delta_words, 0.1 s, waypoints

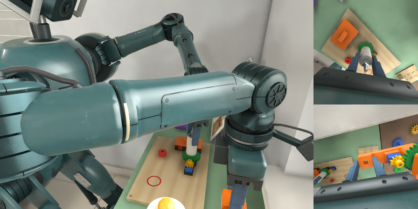R 138 320 296, 0 100 0, -25 0 -97, 39. L 116 417 628, 0 100 0, 26 0 -97, 34. Base. Camera 1253, 0 42 91, 100 0 0

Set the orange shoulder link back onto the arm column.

R left 1 up 2 tipaway 0 close 10 L right 0 tipaway 0 open 9 B499500500
